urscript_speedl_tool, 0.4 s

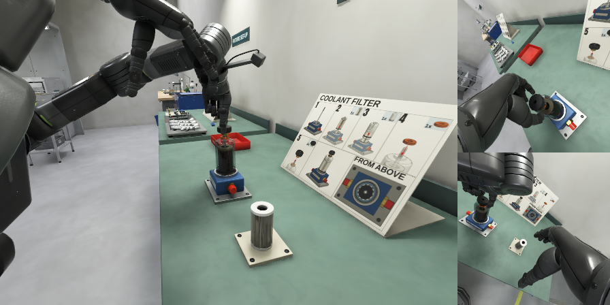R -90 14 369, 0 100 0, 96 0 29, 96, tips 15 -12 123, 21 106 124, 4 106 125, -13 107 122, -28 104 102. L -17 134 629, 0 100 1, -3 1 -100, 31, tips 14 -15 124, 15 -79 126, 6 -43 74, -10 -41 66, -22 -40 59. Camera 1183, -1 32 95, 100 3 0

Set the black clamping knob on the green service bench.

speedl(in_tool([0.000, 0.000, 0.000, 0.00, 0.00, 0.00]), a=5) # right
rq_move(0) # right
set_thumb([0.000, 0.000, 0.000]) # right
set_index([0.000, 0.000, 0.000]) # right
set_middle([0.000, 0.000, 0.000]) # right
set_ring([0.000, 0.000, 0.000]) # right
set_little([0.000, 0.000, 0.000]) # right
speedl(in_tool([0.001, -0.002, -0.001, 0.00, 0.00, 0.93]), a=5) # left
rq_move(171) # left
set_thumb([0.000, 0.000, 0.000]) # left
set_index([0.000, 0.000, 0.000]) # left
set_middle([0.000, 0.000, 0.000]) # left
set_ring([0.000, 0.000, 0.000]) # left
set_little([0.000, 0.000, 0.000]) # left
